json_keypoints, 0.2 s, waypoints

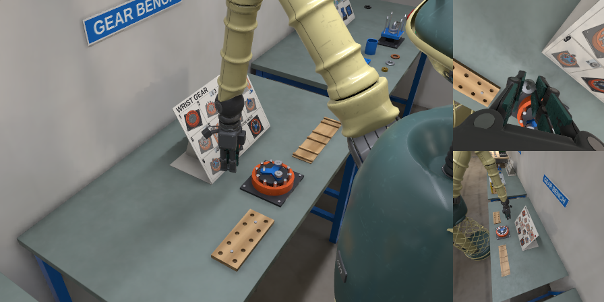R 392 -553 128, 0 0 -100, -28 -96 0, 22. Base. Camera 446 503 1019, -3 -78 -62, -100 5 -1
{"arm": {"points": [392.2, -553.9, 248.0, 398.3, -533.2, 128.1, 386.5, -573.6, 127.9]}, "base": [0.0, 0.0, 0.000]}

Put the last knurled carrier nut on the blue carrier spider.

{"arm": {"points": [352.4, -567.4, 248.4, 356.2, -549.1, 128.5, 347.3, -584.2, 128.3]}, "base": [-0.2, 0.0, 0.000]}
